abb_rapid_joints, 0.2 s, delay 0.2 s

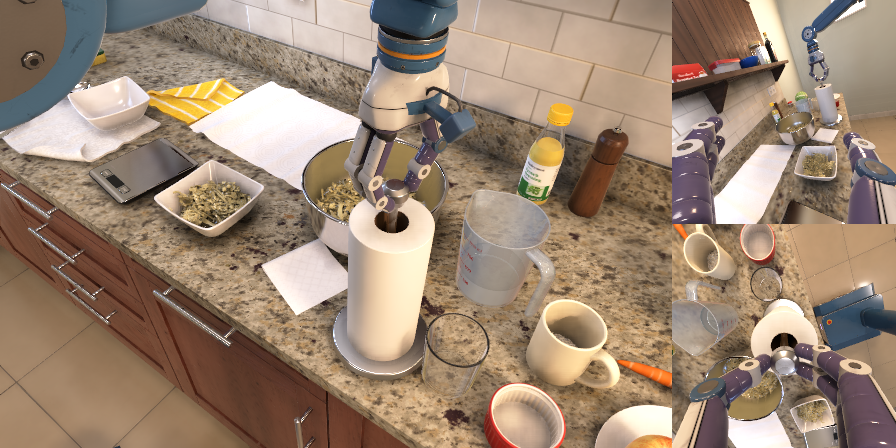R joints 153 21 78 -18 -74 -165, 571 -371 288, 0 1 -100, -94 34 1, 24, tips 0 -22 145, 12 19 147, -12 20 146. L joints 169 68 106 28 -52 -43, 543 254 344, 40 -92 -6, -85 -34 -40, 126, tips 0 75 145, 12 -74 147, -12 -74 147. Torso joints 780. Camera 197 -564 633, 58 43 -69, 59 -81 -1
T_ROB_R: MoveAbsJ [153.3,20.5,77.7,-18.4,-74.0,-164.7], vmax, fine, tool0;
T_ROB_R: g_MoveTo 24.5;
T_ROB_R: Set_thumb [0.0,-22.0,145.1];
T_ROB_R: Set_index [11.5,19.5,146.7];
T_ROB_R: Set_middle [-11.5,19.6,146.2];
T_ROB_L: MoveAbsJ [169.3,67.6,106.0,27.9,-51.9,-42.9], vmax, fine, tool0;
T_ROB_L: g_MoveTo 126.1;
T_ROB_L: Set_thumb [0.0,75.1,145.5];
T_ROB_L: Set_index [11.5,-74.1,146.5];
T_ROB_L: Set_middle [-11.5,-74.1,146.5];
Set_torso [780.0];

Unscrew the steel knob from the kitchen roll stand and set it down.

T_ROB_R: MoveAbsJ [153.6,20.6,78.1,-18.4,-73.8,-134.9], vmax, fine, tool0;
T_ROB_R: g_MoveTo 38.6;
T_ROB_R: Set_thumb [0.0,-28.3,145.2];
T_ROB_R: Set_index [11.5,27.7,146.8];
T_ROB_R: Set_middle [-11.5,25.8,146.3];
T_ROB_L: MoveAbsJ [169.3,67.7,106.1,27.7,-51.7,-42.8], vmax, fine, tool0;
